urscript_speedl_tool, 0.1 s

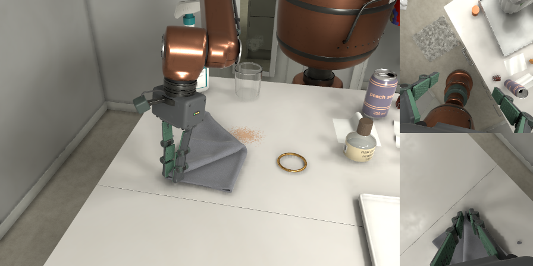R -67 536 619, -12 98 -13, -75 0 66, 19. L 749 299 1001, 0 100 0, -85 0 -52, 138. Camera 571, -1 58 81, 100 2 0

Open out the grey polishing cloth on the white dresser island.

speedl(in_tool([0.000, 0.000, 0.000, 0.00, 0.00, 0.00]), a=5) # right
rq_move(255) # right
speedl(in_tool([0.000, 0.000, 0.000, 0.00, 0.00, 0.00]), a=5) # left
rq_move(0) # left
